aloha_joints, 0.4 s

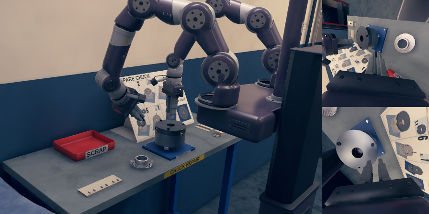R joints -24 33 31 90 -1 27 131, 423 -30 153, 0 -1 -100, 96 -28 0, 20. L joints 30 31 36 96 50 55 -71, 374 208 191, 2 -70 -71, -2 71 -71, 4. Torso joints 868. Base. Camera -486 1050 616, 64 -71 -30, -73 -68 7
[0.518, 0.534, 0.631, 1.675, 0.870, 0.953, -1.246, 0.05, -0.418, 0.570, 0.540, 1.569, -0.022, 0.468, 2.294, 0.21, 0.868, 0.000, 0.000, 0.000]

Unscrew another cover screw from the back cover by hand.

[0.518, 0.534, 0.631, 1.675, 0.870, 0.953, -1.246, 0.00, -0.490, 0.679, 0.498, 1.445, -0.001, 0.523, 2.734, 0.21, 0.868, 0.000, 0.000, 0.000]
